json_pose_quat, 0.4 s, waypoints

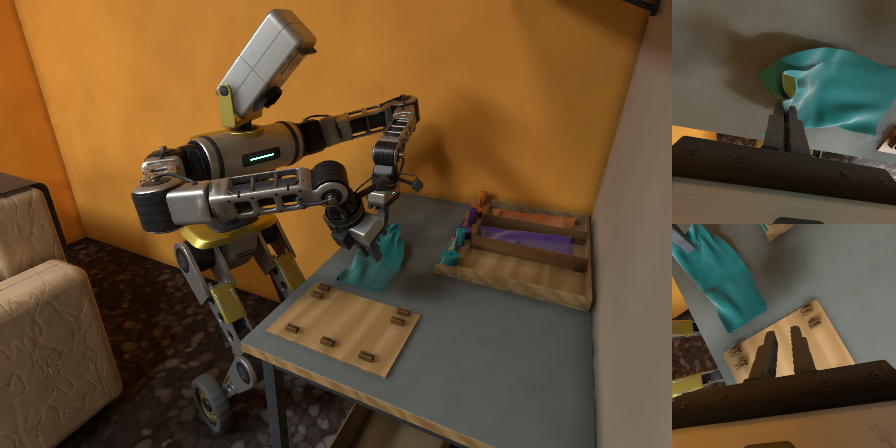R 524 -35 906, 1 53 -85, 100 -2 0, 18. L 355 208 818, -1 0 -100, 30 -95 0, 4. Base. Camera 992 -586 1321, -65 63 -44, 70 72 -1
{"right": {"position": [0.524, -0.035, 0.906], "rotation": [0.194, -0.686, -0.674, -0.195], "gripper": 0.018}, "left": {"position": [0.355, 0.208, 0.818], "rotation": [0.001, 0.989, 0.150, -0.003], "gripper": 0.004}, "base": [0.000, 0.000, 0.000]}

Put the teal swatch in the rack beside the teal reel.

{"left": {"position": [0.387, 0.142, 0.954], "rotation": [-0.003, 0.978, 0.198, 0.062], "gripper": 0.005}}
